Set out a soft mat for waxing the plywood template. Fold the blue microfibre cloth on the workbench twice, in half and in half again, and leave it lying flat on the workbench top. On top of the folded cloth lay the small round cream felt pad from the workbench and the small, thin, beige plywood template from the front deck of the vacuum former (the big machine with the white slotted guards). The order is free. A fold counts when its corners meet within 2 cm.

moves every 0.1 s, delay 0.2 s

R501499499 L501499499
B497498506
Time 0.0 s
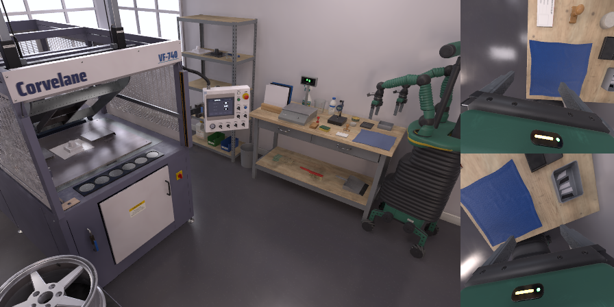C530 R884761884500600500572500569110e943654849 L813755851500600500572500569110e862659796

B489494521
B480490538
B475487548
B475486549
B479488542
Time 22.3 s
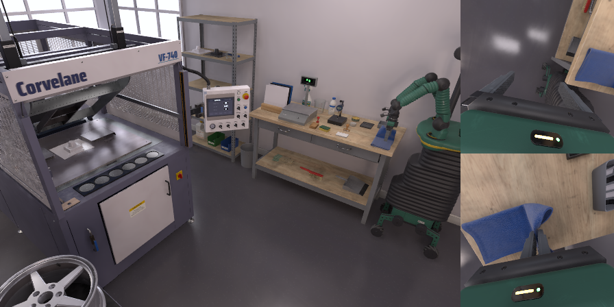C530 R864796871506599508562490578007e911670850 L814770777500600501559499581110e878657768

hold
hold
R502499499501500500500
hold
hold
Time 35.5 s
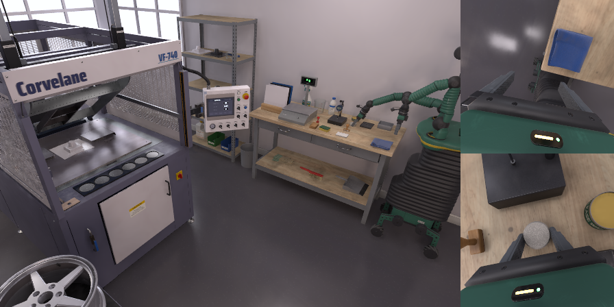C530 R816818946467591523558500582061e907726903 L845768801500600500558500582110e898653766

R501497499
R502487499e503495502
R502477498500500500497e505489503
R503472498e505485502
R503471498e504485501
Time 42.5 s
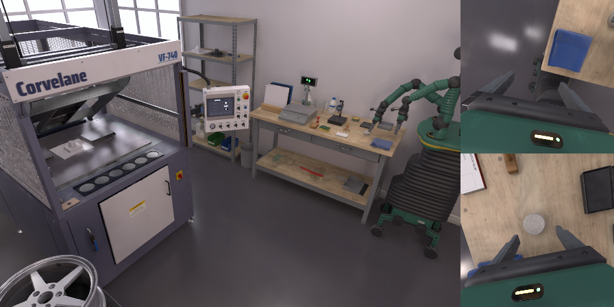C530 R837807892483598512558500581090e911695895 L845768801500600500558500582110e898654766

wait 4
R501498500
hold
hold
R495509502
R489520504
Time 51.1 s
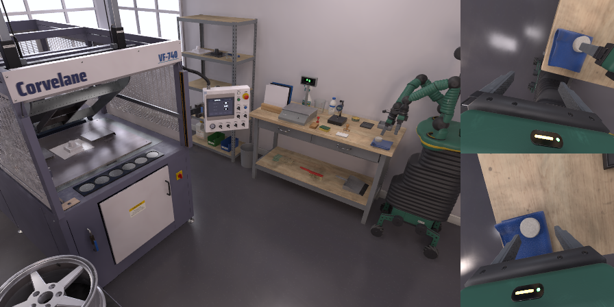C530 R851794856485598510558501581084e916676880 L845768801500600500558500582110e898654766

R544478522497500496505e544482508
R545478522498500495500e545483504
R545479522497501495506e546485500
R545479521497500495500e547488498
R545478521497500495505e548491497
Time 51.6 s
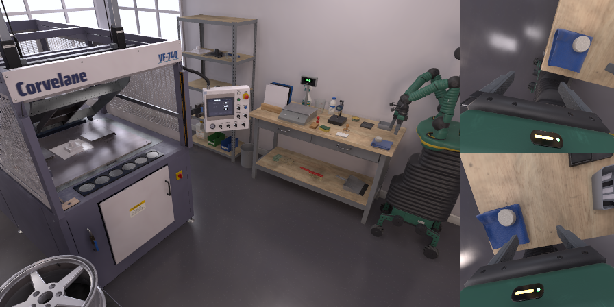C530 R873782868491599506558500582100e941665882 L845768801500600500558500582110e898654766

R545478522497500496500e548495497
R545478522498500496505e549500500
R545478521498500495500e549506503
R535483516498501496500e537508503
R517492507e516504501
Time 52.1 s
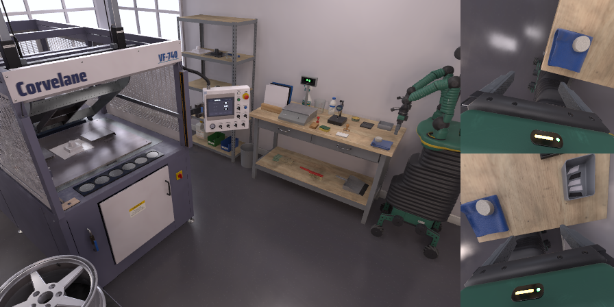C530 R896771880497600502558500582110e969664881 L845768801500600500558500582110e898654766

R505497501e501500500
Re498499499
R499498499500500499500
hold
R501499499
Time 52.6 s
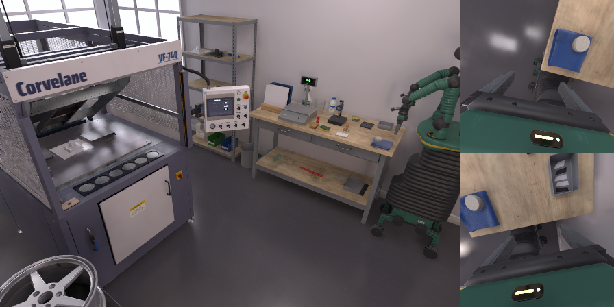C530 R903768883500600500558500581110e973665881 L845768802500600500558500582110e898654766

hold
B500502500
B500508500
B501516500
B501525500
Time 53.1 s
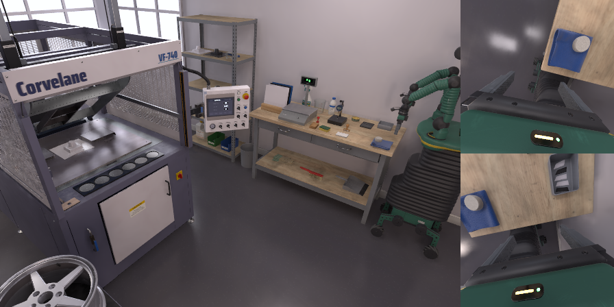C530 R903768883500600500558500581110e972665880 L845768801500600500558500582110e897654765

B501533500
B502541500
B502548500
B502553500
B502557500
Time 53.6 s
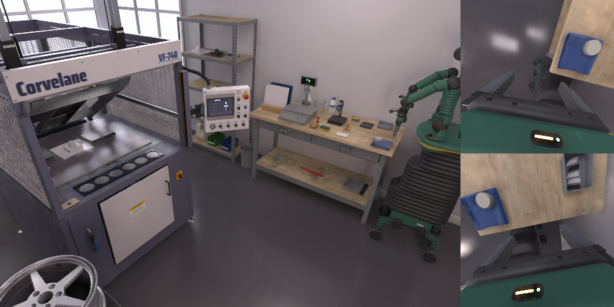C530 R892768869500600500558500581110e959664864 L834768787500600500558500582110e885654749

B503562499
B503565499
B503567500
R500498498 B503568500
B503568500
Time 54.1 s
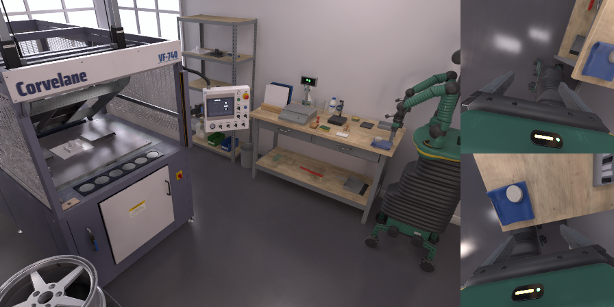C530 R871768842500600500558500581110e938665836 L813768760500600500558500581110e863654722

B502566500
B502563500
B502560500
B502555499
B502549499
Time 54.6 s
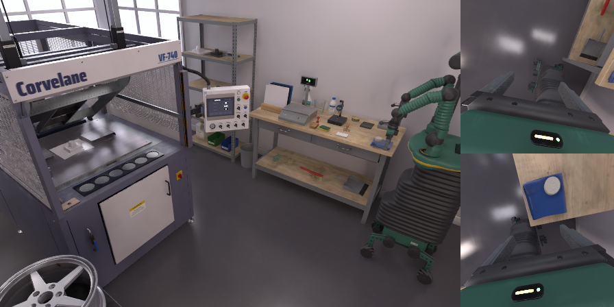C530 R848767812500600500558500581110e916665808 L789768730500600500558500581110e841654693

B502543500
B502537500
B501529500
B501520500
B501512500
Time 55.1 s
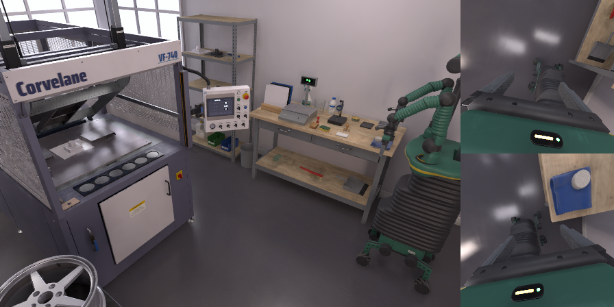C530 R832767792500600500558499581110e902665790 L774768711500600501558500581110e827654675

hold
B502502500
B505505500
B509509500
B512513500
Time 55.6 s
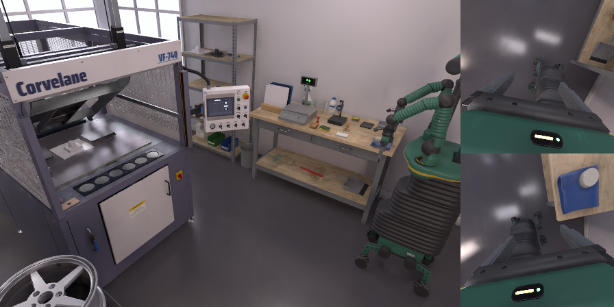C530 R830768789500600500559500581110e899665787 L771767708500600500558500581110e823654672

B515516500
B518519500
B521522500
B524525500
B528528500
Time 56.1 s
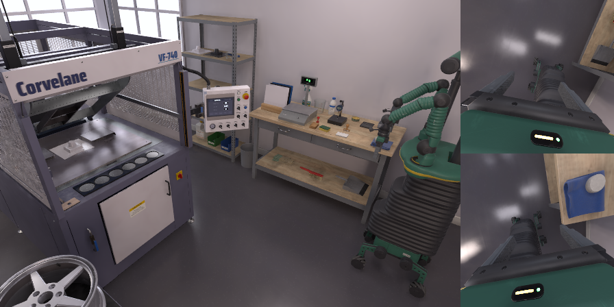C530 R818767787500600500558500581110e885665784 L759768706500600500558500581110e810654670

B530531500
B532534500
B535536500
B538539500
B540541500
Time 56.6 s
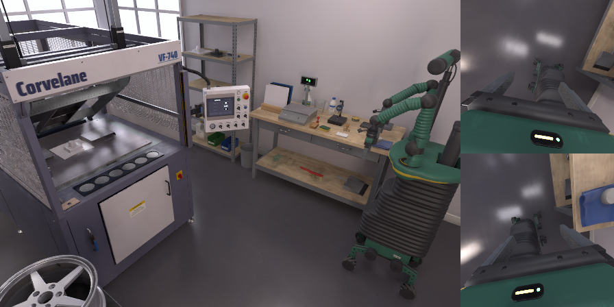C530 R794768783500600500558500581110e861665780 L736768702500600500558500581110e786654665

B541543500
B543545501
B545547501
B546548500
B547550500
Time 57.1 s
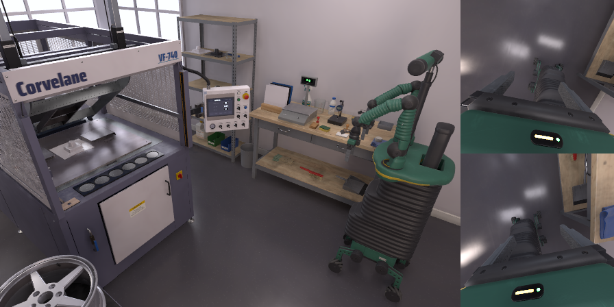C530 R761768777500600500558500581110e827665774 L703768695500600500558500581110e752654659

B549551500
B549551500
B550551500
B550552500
R501499499 B550553500
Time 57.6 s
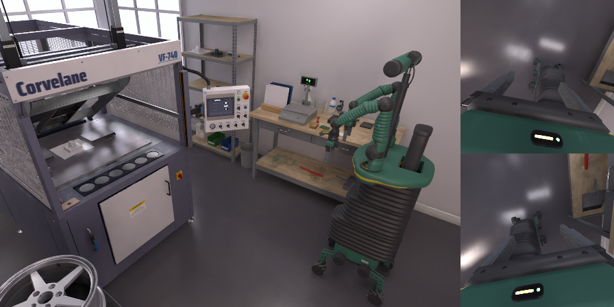C530 R722768769500600500558500581110e788665767 L664768688500600500558500581110e713654652

B550553500
B550552500
B550551500
B549550500
B547550500
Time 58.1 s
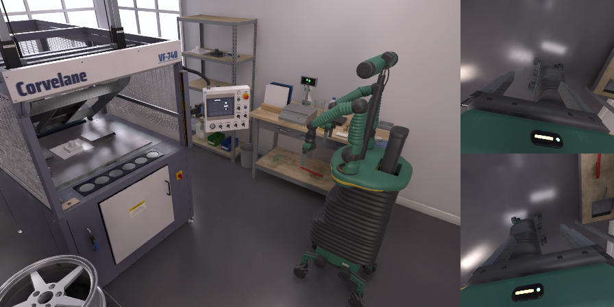C530 R682768762500600500558500581110e748665759 L624768680500600500558500581110e673654644

B546549500
B545547500
B544545500
B542544500
B540542500
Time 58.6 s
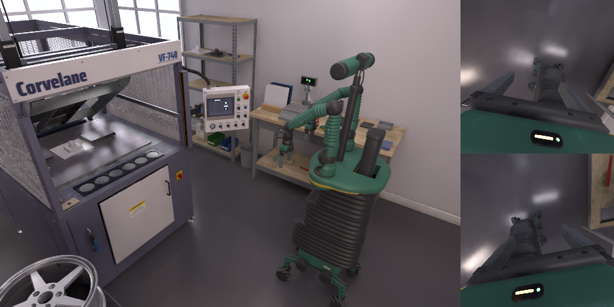C530 R645768755500600500558500581110e711665752 L586768673500600500558500581110e636654638

B538539500
B535536501
B533534501
B531532500
B528529500
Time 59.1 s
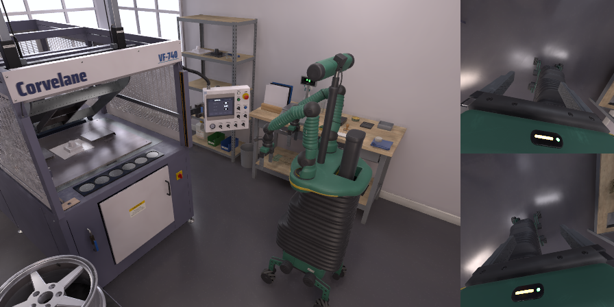C530 R614768749500600500558500581110e682665747 L556768667500600500558500582110e607654632

B524526500
B522523500
B519520500
B516517500
B513513500
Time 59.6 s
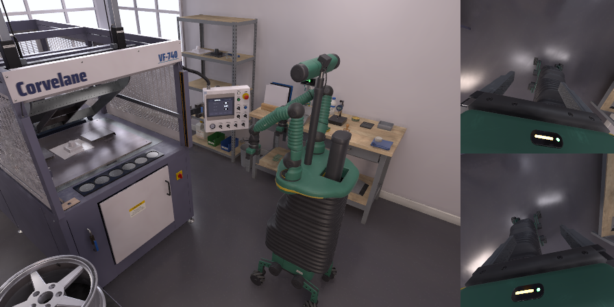C530 R593768745500600500558500581110e663665743 L535768664500600500558500582110e588654628

B509510500
B506506500
B503503500
B502502500
B503504500
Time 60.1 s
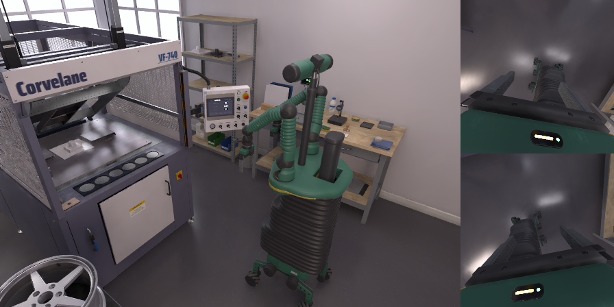C530 R585768744500600500558500581110e656665742 L527768662500600500558500582110e581654627

B506507500
B510510499
B514514499
B517517500
B520520500
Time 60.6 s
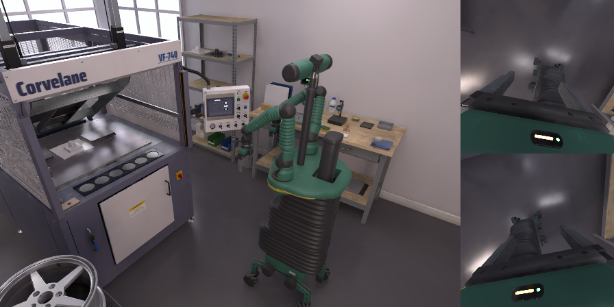C530 R582768744500600500558500581110e650665741 L523767662499600500558500581110e574654626

B522523499
B525527499
B529530499
B531532499
B533534499
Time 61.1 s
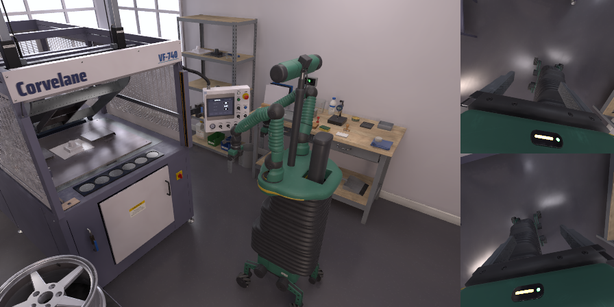C530 R564768740500600500558500581110e631665737 L505767659500600500558500581110e555654623

B536537499
B539540499
B541542499
B542543499
B544545499
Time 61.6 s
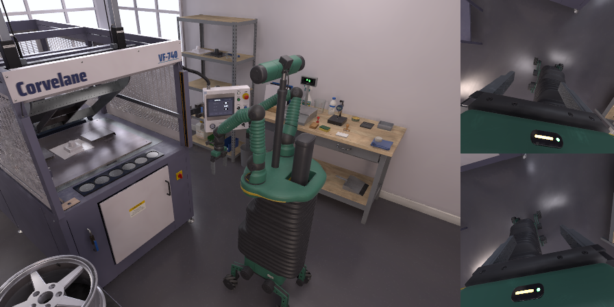C530 R536768735500600500559500581110e602665732 L477767654500600500559500581110e526654618

B546547499
B547549499
B548550499
B549550499
B549551499
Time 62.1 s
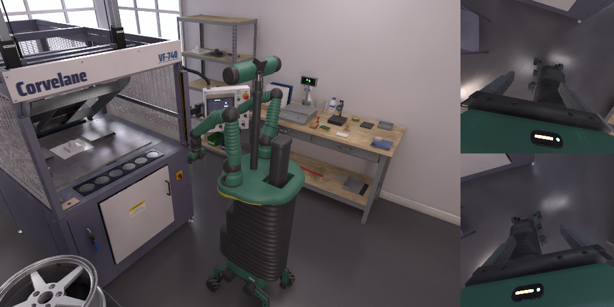C530 R500768729500600500559500581110e565665725 L440768648500600500559500581110e489654612

B550552499
B551552498
B551552498
B550552499
B550552499
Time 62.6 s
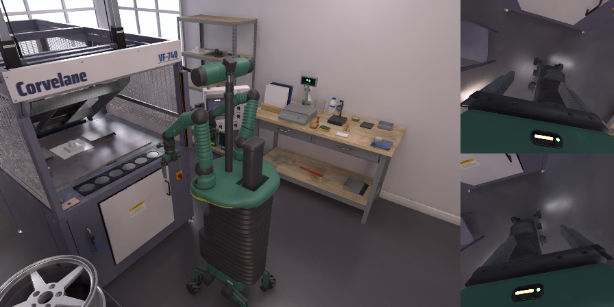C530 R460768723500600500560500580110e526665719 L400768642500600500559500581110e449654605

B550551499
B549550499
B548549499
B546548498
B545547498
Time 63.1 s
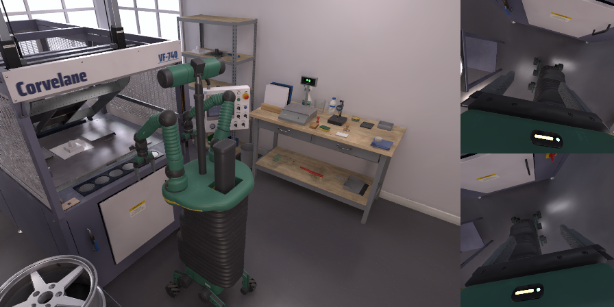C530 R420768716500600500560500580110e487665712 L361768636500600500560500580110e409654599

B544545499
B542543499
B540541499
B538539499
B535537499
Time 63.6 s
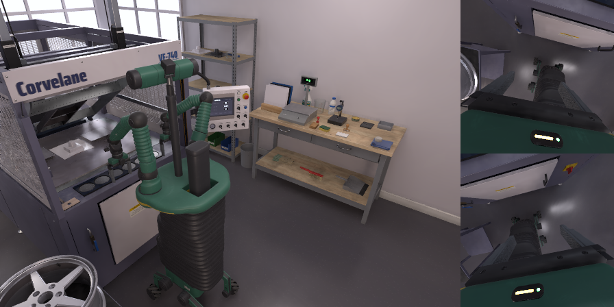C530 R386768711500600500560500580110e453665707 L325768631500600500560500580110e375654594

B533534499
B531531499
B528529500
B525526500
B522523499
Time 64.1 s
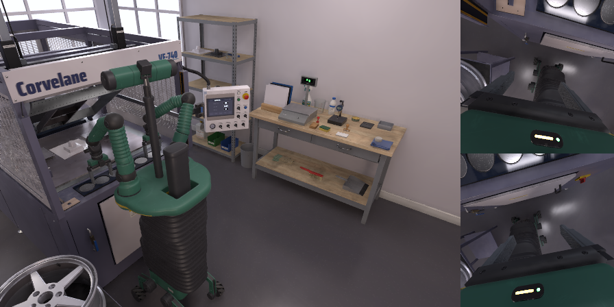C530 R359768707500600500561500580110e427665702 L299768627500600500560500580110e349654590

B519520499
B516517500
B513513500
B510510500
B506507500
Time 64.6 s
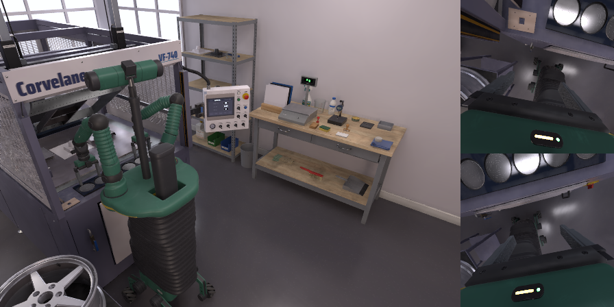C530 R343768704500600500561500579110e413665700 L283768624500600500560500580110e334654588

B503503500
hold
hold
hold
hold
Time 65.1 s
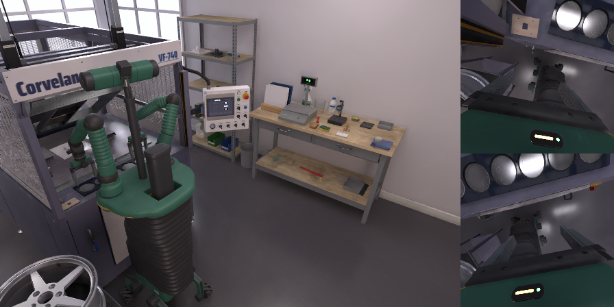C530 R340768704500600500561500579110e411665700 L280768624500600500560500580110e332654587

hold
hold
hold
hold
L496502501500492500500
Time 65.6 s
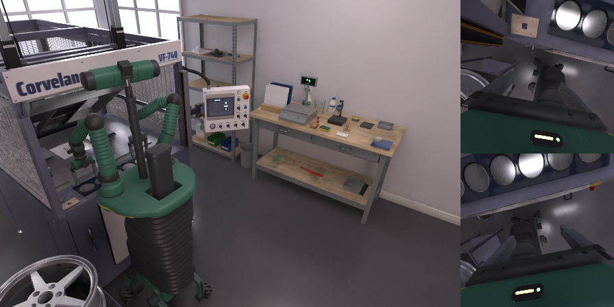C530 R340768704500600500561500579110e410665700 L280768624500600500560500580110e332654587

L492506502500484500496
L490508503500482500500
L490508503500482500500
L490507503500481500500
L490507502500481501496
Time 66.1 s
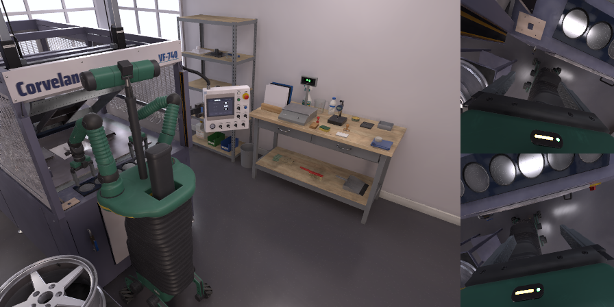C530 R340768704500600500561500579110e411665700 L276771626500600500542500591106e326654591

L490507502501482501500
L490507503501482500500
L491507503500482500500
L490507503500482501496
L490507503500481501500
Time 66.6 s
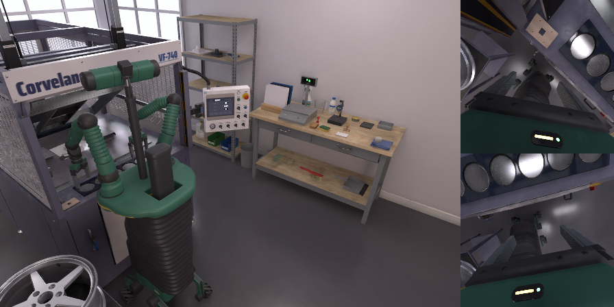C530 R341768704500600500561500579110e411665700 L271775628500600500507500600102e318656594

L490507503500481500500
L490507503501482500500
L490508503501482500496
L488509503500482501500
L487510504500482501500
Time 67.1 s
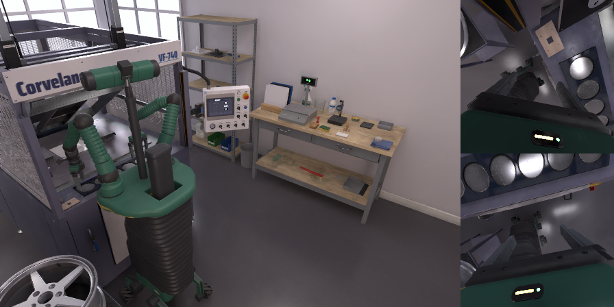C530 R340768704500600500561500579110e411665700 L265780630500600500472500596094e311658598

L484511505500482500500
L481514506500481500500
L478516507500481501500
L477518507501482501500
L477519506501483501500
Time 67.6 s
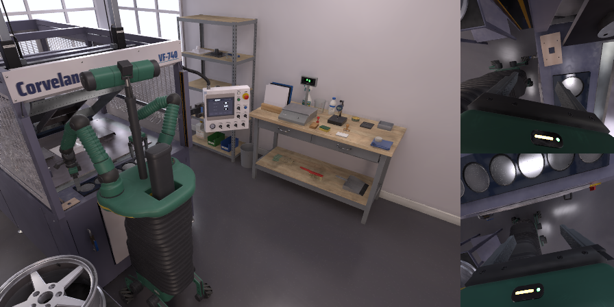C530 R340768704500600500561500579110e411665700 L256787633501600499440501580094e301664605

L478520505500484501500
L481523503500486501500
L484526501501490501500
L487530496501494501500
L491531493
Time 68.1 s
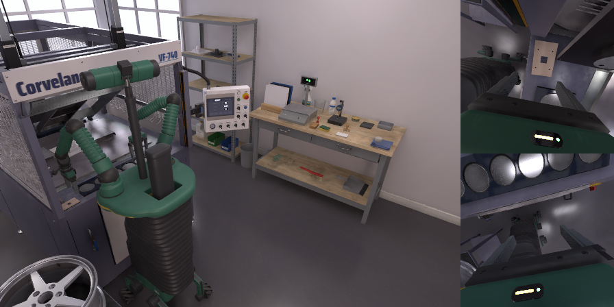C530 R340768704500600500561500579110e411665700 L244800636500600499419501559094e289674613

L496519494500499501500
L499505498
hold
hold
hold
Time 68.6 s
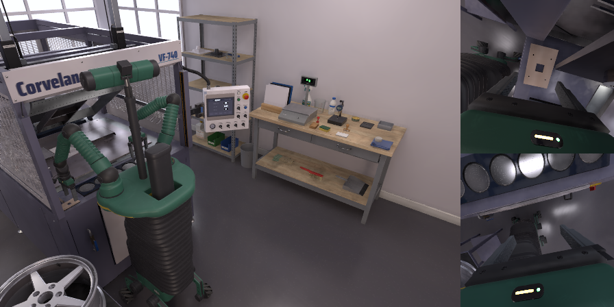C530 R340768704500600500561500579110e411665700 L240810634500600499417500556094e284680615

L501499499
L501503499
L501511500
L501516500
L501516500
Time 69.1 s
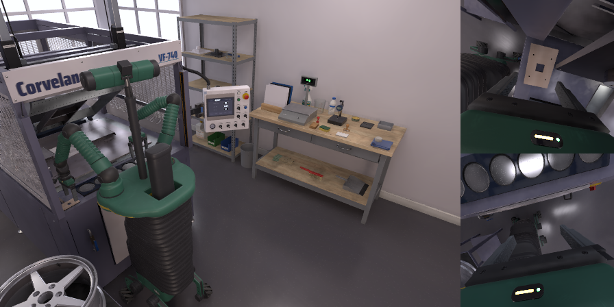C530 R340768704500600500561500579110e411665700 L240812634499600499417500556094e283681615

L501514500
L501512500
L501508499
hold
hold
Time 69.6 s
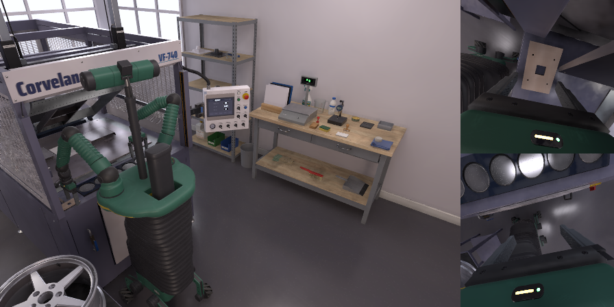C530 R340768704500600500561500579110e411665700 L241820635500600499417500556094e280686617

hold
L501499499500500500460
L501499500500500500460
L500499500501500500460
L501499499501500500460
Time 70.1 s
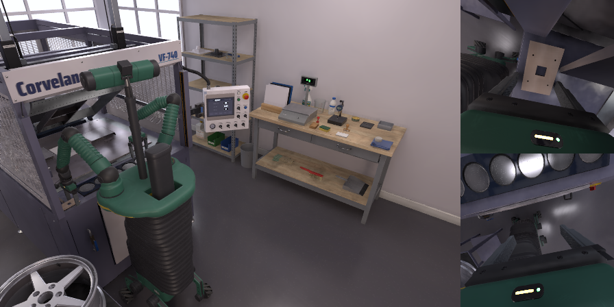C530 R340768704500600500561500579110e411665700 L241820635500600499417500556074e280686618

L501499499500500500490
L500499499500500500490
L500499499500500500490
hold
hold
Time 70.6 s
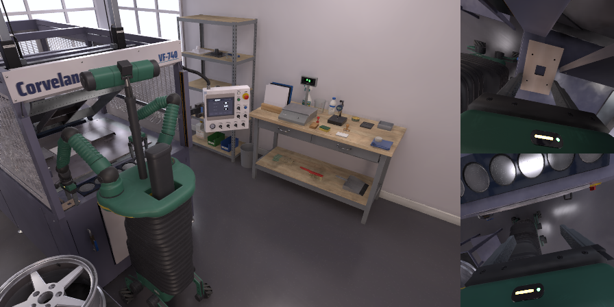C530 R340768704500600500561500579110e411665700 L241820635500600500417500556071e279686617

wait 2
L503488499
L506477499
L513471499
L521469498
L527467497
L532467496
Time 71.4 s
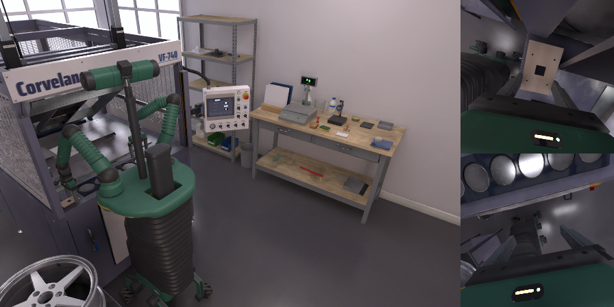C530 R340768704500600500561500579110e411665700 L244811635499600500417500556071e287677615

L535466495
L537465493
L536463491
L535462490
L534462489
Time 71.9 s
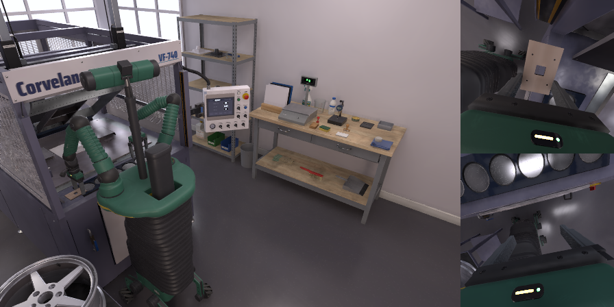C530 R340768704500600500561500579110e411665700 L262793632499600500417499556071e307662607

L531465489
L519478493
L507491497
hold
hold
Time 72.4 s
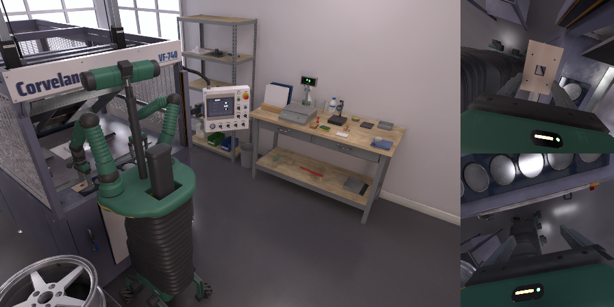C530 R341767704500600500561500579110e411665700 L276778628499600500417499556071e322655595

hold
hold
hold
L501498498
hold
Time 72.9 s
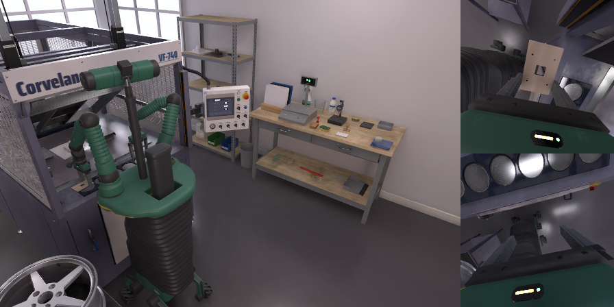C530 R340768704500600500561500579110e411665700 L276778628500600500417500556071e322655595

hold
hold
hold
B500499499
B499496498
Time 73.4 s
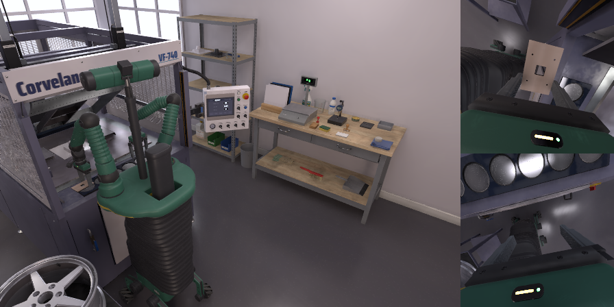C530 R340768704500600500561500579110e411665700 L276777628500600500417500556071e322655595

B497491496
B495486493
B493481490
B491476488
B490472485
